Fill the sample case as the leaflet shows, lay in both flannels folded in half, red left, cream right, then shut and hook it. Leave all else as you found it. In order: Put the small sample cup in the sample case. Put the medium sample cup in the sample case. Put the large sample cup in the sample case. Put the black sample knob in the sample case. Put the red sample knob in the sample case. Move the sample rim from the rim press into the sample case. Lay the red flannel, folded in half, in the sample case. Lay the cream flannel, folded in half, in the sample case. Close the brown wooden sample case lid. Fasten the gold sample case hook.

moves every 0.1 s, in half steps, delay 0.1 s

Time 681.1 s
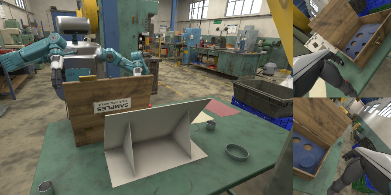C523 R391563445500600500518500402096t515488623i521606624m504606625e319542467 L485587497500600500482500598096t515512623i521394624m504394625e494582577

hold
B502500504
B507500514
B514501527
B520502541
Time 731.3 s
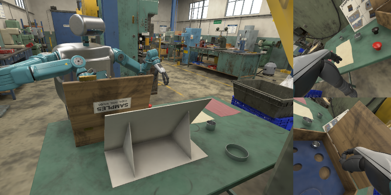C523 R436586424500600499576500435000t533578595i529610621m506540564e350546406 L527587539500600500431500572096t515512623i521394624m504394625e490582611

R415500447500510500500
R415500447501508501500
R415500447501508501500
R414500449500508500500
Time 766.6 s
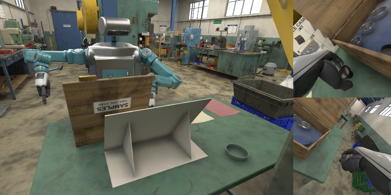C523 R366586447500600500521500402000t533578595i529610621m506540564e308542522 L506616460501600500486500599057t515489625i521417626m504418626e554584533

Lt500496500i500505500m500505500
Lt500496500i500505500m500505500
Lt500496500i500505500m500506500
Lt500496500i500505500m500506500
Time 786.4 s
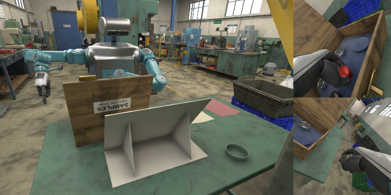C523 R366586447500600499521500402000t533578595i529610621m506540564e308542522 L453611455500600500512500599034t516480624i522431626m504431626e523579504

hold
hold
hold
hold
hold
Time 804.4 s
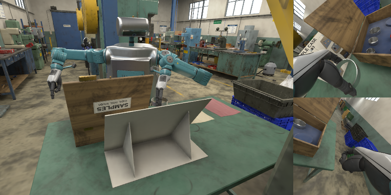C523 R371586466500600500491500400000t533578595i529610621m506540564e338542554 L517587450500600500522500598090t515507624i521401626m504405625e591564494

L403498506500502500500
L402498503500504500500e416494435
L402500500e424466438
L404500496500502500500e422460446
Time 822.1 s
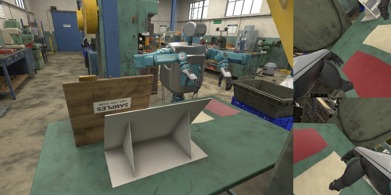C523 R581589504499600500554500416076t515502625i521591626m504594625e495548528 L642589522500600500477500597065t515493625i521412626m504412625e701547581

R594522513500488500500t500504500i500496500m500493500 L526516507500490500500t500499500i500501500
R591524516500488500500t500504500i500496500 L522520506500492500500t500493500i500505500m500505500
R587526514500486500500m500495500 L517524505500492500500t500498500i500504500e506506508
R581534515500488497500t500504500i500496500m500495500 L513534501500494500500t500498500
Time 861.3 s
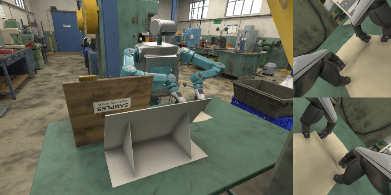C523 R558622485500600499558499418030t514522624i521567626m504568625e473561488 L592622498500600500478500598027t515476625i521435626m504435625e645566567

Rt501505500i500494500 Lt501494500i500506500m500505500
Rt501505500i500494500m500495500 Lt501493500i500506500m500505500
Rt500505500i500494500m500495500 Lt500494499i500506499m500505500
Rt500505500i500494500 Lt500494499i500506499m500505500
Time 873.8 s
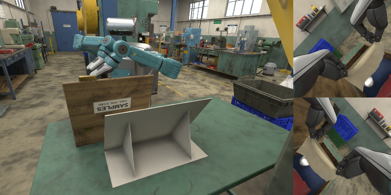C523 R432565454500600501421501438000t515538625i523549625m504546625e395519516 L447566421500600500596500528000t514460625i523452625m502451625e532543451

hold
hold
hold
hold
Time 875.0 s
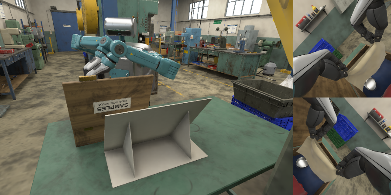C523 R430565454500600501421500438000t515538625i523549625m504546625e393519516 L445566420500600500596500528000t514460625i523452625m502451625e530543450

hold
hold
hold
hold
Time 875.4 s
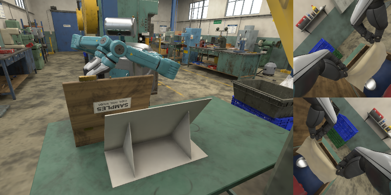C523 R430565454500600501421500438000t515538625i523549625m504546625e393519516 L445566420500600500596500528000t514460625i523452625m502451625e530543450

hold
hold
hold
hold
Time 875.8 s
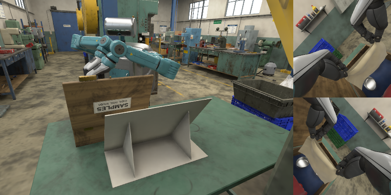C523 R430565454500600501421500438000t515538625i523549625m504546625e393519516 L445566420500600500596500528000t514460625i523452625m502451625e530543450

hold
hold
hold
hold
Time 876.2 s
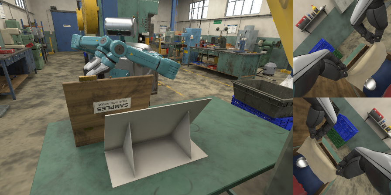C523 R430565454500600501421500438000t515538625i523549625m504546625e393519516 L445566420500600500596500528000t514460625i523452625m502451625e530543450

hold
hold
hold
hold
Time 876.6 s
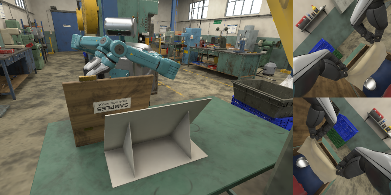C523 R430565454500600501421500438000t515538625i523549625m504546625e393519516 L445566420500600500596500528000t514460625i523452625m502451625e530543450

hold
R490498496 L491498495
R480496490 L478496488
R470494486 L468492484
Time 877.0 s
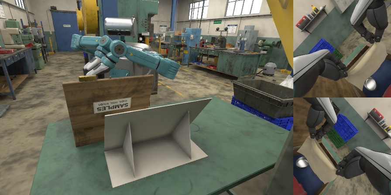C523 R429565453500600500421500438000t515538625i523549625m504546625e392519516 L444565420500600500596500528000t514460625i523452625m502451625e527542450

R464494483 L462492485
R461494483 L461492486
R462496482 L462492485
R462496482 L462492485
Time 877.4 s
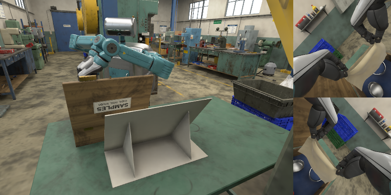C523 R422564450500600501421500438000t515538625i523549625m504547625e389519516 L437564417500600501596500528000t514460625i523452625m502451625e521541448

R464496480 L462494485
R462498482 L461496483
R462500485 L461498483
R462498485 L461500483
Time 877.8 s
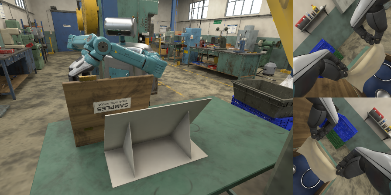C523 R414563446500600501421500438000t515538625i523549625m504547625e386520517 L429563414500600501596500528000t514460625i523452625m502451625e511540448

R462498482 L464502483497502500500
R460498482499500501500 L464502483
R460500482 L462502482500500500500
R461502483e488498508 L462502482
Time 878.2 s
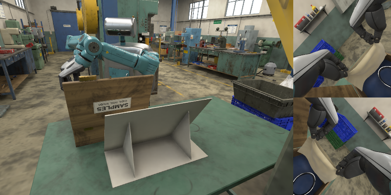C523 R406563443500600501421500438000t515538625i523549625m504547625e383521518 L421563410500600500596500527000t514460625i523452625m502451625e502539448

R461504483 L462502482
R462506485 L462506482
R467512486 L464512483
R471522487 L470522486
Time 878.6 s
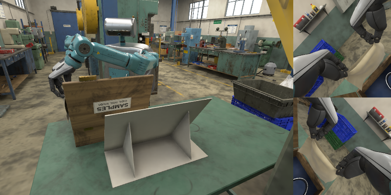C523 R398563439499600500421500438000t515538625i523549625m504547625e381521518 L412563406500600501596500527000t514460625i523452625m502451625e490537450

R477530490 L477530490
R491536495 L491536495
R506540503e490534496 L506538500
R519538506 L517534505
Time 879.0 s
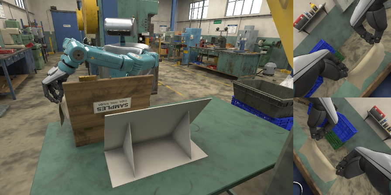C523 R393570437499600500421500438000t515538625i523549625m504547625e379527517 L408570405500600500596500527000t514460625i523452625m502451625e485540451

R523534510 L524532509
R529528513 L530526511e552518488
R532520513 L533518514
R532514513 L532512516
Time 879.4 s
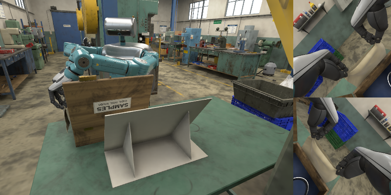C523 R398577439499600500421500438000t515538625i523549625m504547625e379530517 L412576406500600500596500527000t514460625i523452625m502451625e493544449

R529508513 L529508513
R522504512 L522504509
R519502509 L517502508
R510500507 L510500504
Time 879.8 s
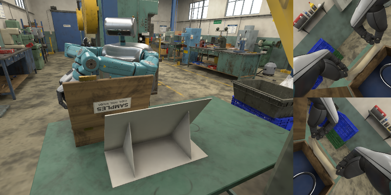C523 R404579441499600500421499438000t515538625i523549625m504547625e380531516 L418578409500600500596500527000t514460625i523452625m502451625e501546448

hold
hold
L500500500
R500500500
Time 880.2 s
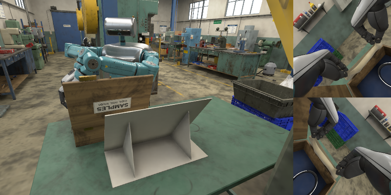C523 R405579442499600500421500438000t515538625i523549625m504547625e380531516 L419578409500600500596500527000t514460625i523452625m502451625e503546448

hold
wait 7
R509500502 L509502502
R519500506 L517502505
R527502511 L526504507
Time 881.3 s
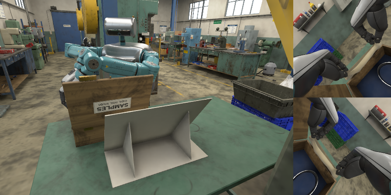C523 R407579443499600500421500438000t515538625i523549625m504547625e381531516 L421579410500600500596500527000t514460625i523452625m502451625e505547448

R529504513 L529506510
R527506511501500499500 L529510513
R527510511 L530512511500502500500
R529512513 L529514510
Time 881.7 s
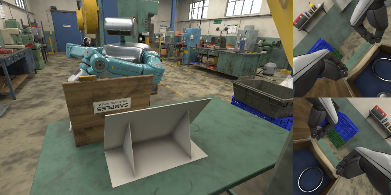C523 R412580445500600501421500438000t515538625i523549625m504547625e383531515 L426580412500600500596500527000t514460625i523452625m502451625e511548448

R527514511 L527514511
R523516510 L525518512500500500500
R520518510 L523522510
R520522510e508504497 L523524510
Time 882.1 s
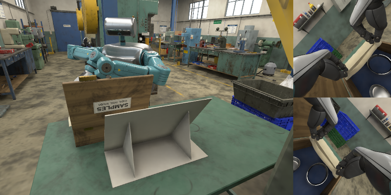C523 R418583447500600501421500438000t515538625i523549625m504547625e385533514 L433584414500600499596501527000t514460625i523452625m502451625e519551449

R519524509 L523526510
R519526509 L522526509
R519528509 L520526508
R519528509 L517526508e522504506
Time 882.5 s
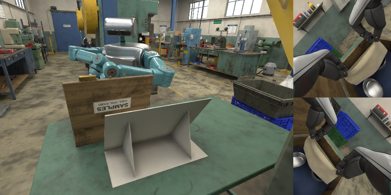C523 R423589449500600501421500438000t515538625i523549625m504547625e387536513 L437590416499600499596501527000t514460625i523452625m502451625e525554450

R517528508e507524495 L516528506e519502506
R515528508e506534497 L514528505
R513528506 L514530505
R516528506 L514528505
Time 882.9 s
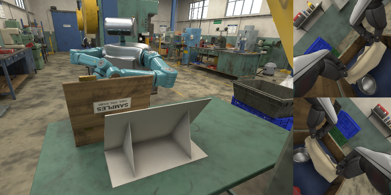C523 R426594451500600501421500438000t515538625i523549625m504547625e389540513 L440595418500600500596501527000t514460625i523452625m502451625e528554451

R516530509 L516530506
R515528508 L516528506
R515528508e506528500 L515528508
R516526506e508536500 L516526506
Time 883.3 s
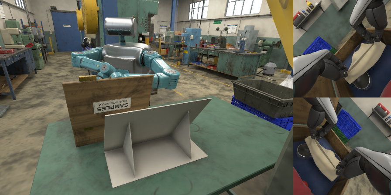C523 R429600452500600501421500438000t515538625i523549625m504547625e391544512 L443601419500600500596500527000t514460625i523452625m502451625e532556452

R519526509 L519526506
R519520509 L519520506
R519516509 L517516508
R515512508 L515512508
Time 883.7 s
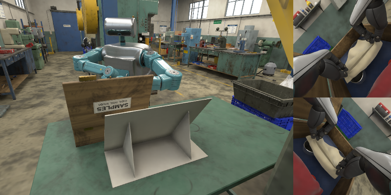C523 R433605454500600501422500438000t515538625i523549625m504547625e393550512 L447606421500600499596501527000t514460625i523452625m502451625e535558454

R512510505 L513508506
R507506504
L501502501
hold
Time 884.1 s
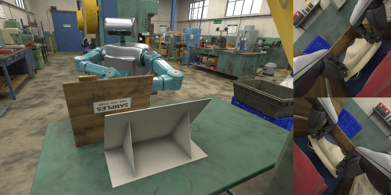C523 R435607455500600501421500438000t515538625i523549625m504547625e395551512 L449607422500600499596501527000t514460625i523452625m502451625e538559455

hold
R496488499 L496490499
R493478496 L493478499
R488470495 L490468496
R486466495 L488462495
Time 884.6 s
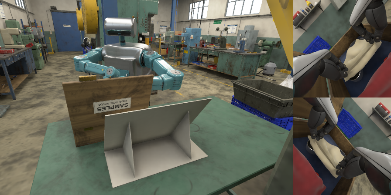C523 R434605454500600501421500438000t515538625i523549625m504547625e394550512 L448605422500600500596501527000t514460625i523452625m502451625e537558454

R484466494 L487462494
R485464492499500501500 L486464495501500499500
R484464494 L484466494
R484464494 L483466492
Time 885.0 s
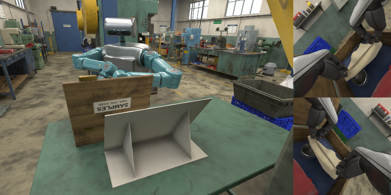C523 R431597453500600500421500438000t515538625i523549625m504547625e392546512 L446597421500600500596500527000t514460625i523452625m502451625e534556453

R483464492 L483468492
R481466491 L483466492
R480466490e489474503 L481468491
R480466490e492464503 L478468491
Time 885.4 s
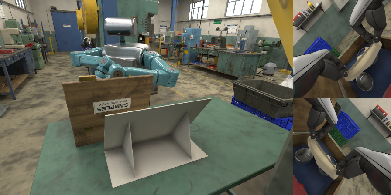C523 R427590451499600500422500438000t515538625i523549625m504547625e390542512 L442590419500600500596500527000t514460625i523452625m502451625e530553451

R478468491e489460506 L478468491
R477468493e485470508 L477468490
R474470490e486478506 L475470488
R474472487 L474470487
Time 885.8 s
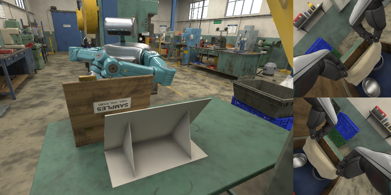C523 R423583450499600500422500438000t515538625i523549625m504547625e387535513 L437583417500600500596500526000t514460625i523452625m502451625e524551449

R471476487 L471474487
R470480489 L471478487
R468482487 L470484486
R467486486 L467486483
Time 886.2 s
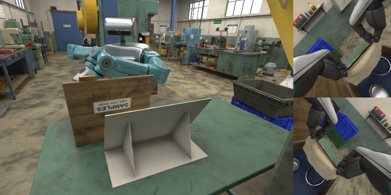C523 R417577447499600500421500438000t515538625i523549625m504547625e385532514 L431578415500600500596500526000t514460625i523452625m502451625e517548448

R467492486 L465492485
R468498484 L465498485
R471506487 L471506487e470492500
R475510488 L478510488499500501500
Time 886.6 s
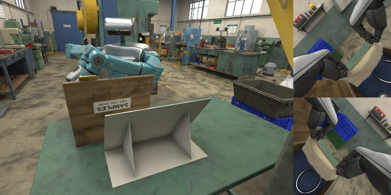C523 R410575444499600500422500438000t515538625i523549625m504547625e382532515 L424576411500600501596500527000t514460625i523452625m502451625e508546448

R481512491 L484512491
R486512495 L487512494
R491508498
hold
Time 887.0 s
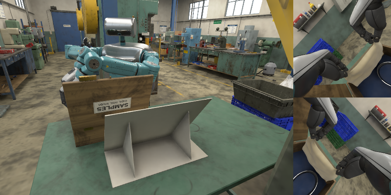C523 R405578442499600500421500438000t515538625i523549625m504547625e380534516 L420579409500600500596500527000t514460625i523452625m502451625e503546448

L500500500
hold
hold
hold
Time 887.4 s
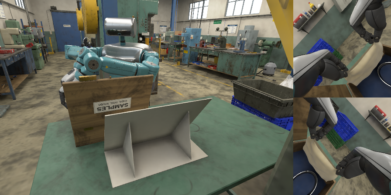C523 R405578442499600500421500438000t515538625i523549625m504547625e380534516 L420579409500600500596500527000t514460625i523452625m502451625e503546448

hold
R501498501
hold
hold
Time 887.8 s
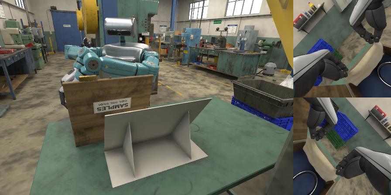C523 R405578442499600500421500438000t515538625i523549625m504547625e380533516 L420579409500600500596500527000t514460625i523452625m502451625e503546448

hold
hold
hold
hold
hold
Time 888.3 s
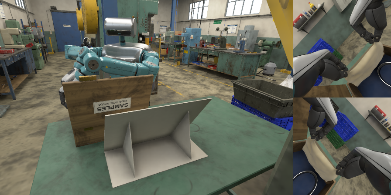C523 R405578442499600500421500438000t515538625i523549625m504547625e380533516 L420579409500600500596500527000t514460625i523452625m502451625e503546448

hold
R500508500 L499506499
R500514500 L499512499
R500520500499500499500 L500520500
R501524501 L503522500
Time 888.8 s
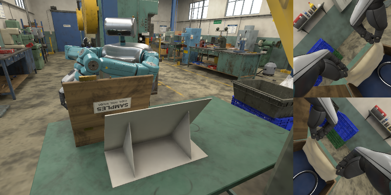C523 R405579442499600500421500438000t515538625i523549625m504547625e380534516 L419580409500600500596500527000t514460625i523452625m502451625e503547448

R501526501 L504522501
R503524500 L506522503
R509520502 L510520504
R513518506e506502497 L514518505
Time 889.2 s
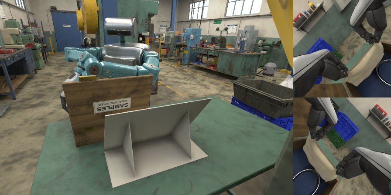C523 R406585442500600499421500438000t515538625i523549625m504547625e380538515 L420585410500600500596500527000t514460625i523452625m502451625e505550448

R519516509 L517516508
R519514509 L519514509
R519516509501500499500 L519512509
R519514509 L517512508
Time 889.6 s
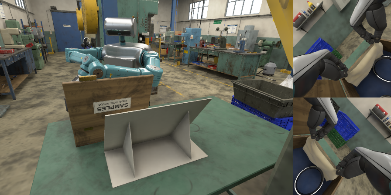C523 R409588444500600499422499438000t515538625i523549625m504547625e381538515 L424588411500600500596500527000t514460625i523452625m502451625e509552448

R522512509 L519514506
R522512509 L519514509
R520514508 L520514508
R519514509 L517516508
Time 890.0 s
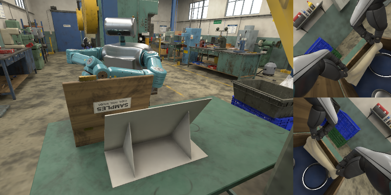C523 R414591445501600500421500438000t515538625i523549625m504547625e382540514 L428591413500600500596500527000t514460625i523452625m502451625e514553448

R517514508 L517516508
R517516508 L517516508
R517516508 L519514506
R519514509 L519514506
